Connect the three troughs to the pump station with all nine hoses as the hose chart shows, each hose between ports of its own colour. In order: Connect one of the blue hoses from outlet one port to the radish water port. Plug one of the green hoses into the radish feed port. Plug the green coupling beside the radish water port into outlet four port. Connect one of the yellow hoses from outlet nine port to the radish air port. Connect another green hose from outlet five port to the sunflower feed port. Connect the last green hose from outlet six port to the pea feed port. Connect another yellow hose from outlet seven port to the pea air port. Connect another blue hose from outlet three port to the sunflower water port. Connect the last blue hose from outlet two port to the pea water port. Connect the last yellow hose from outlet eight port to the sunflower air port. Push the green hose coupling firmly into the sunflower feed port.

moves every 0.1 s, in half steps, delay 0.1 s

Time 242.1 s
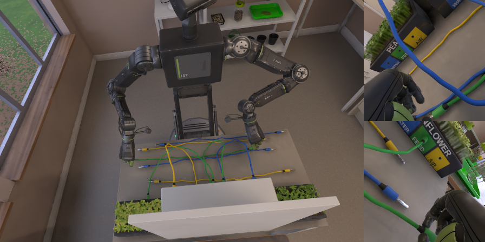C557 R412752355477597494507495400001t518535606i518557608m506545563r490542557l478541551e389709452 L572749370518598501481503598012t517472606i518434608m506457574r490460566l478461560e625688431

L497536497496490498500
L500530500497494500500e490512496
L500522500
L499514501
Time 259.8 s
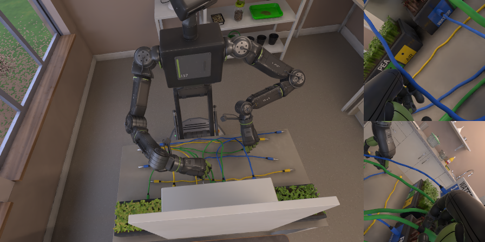C557 R507710320534592480594468511001t518535606i519557608m506545563r489543556l478541551e429700380 L564745367518598500496501600011t517472606i518434608m506457575r490460567l479461560e622692428

hold
L498506504499488499500
L498516504496476498500
L497524506496468498500e476532487
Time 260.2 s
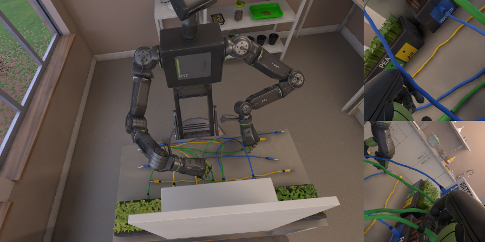C557 R507710320534592480594468511001t518535606i519557608m506545563r489543556l478541551e429700380 L564746367518598500490501599011t517472606i518434608m506457575r490460567l479461560e622693428

L498528507496466498500
L498530507494464497500
L497532508494466497500
L497534506496478498500
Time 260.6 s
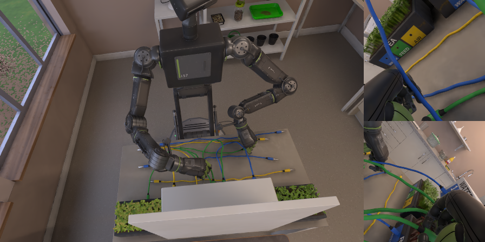C557 R507710320534592480594468511001t518535606i519557608m506545563r489543556l478541551e429700380 L564753368519598502464505593011t517472606i518434608m506457575r490460567l479461560e616701426

L498536504
L500530503500498500500
L499522501
hold
